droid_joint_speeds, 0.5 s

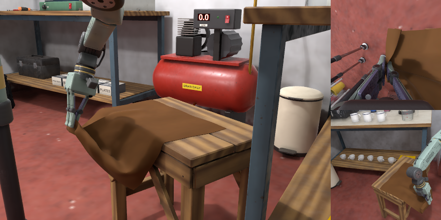R joints 101 82 -119 109 92 -79 -18, 443 -238 485, -28 28 -92, 39 -84 -37, 2. Torso joints 518. Camera -510 -348 808, 94 -18 -30, -19 -98 0

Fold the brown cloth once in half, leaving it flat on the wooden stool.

[0.01, 0.04, 0.05, 0.03, 0.04, -0.04, 0.00, 0.97, 0.000]
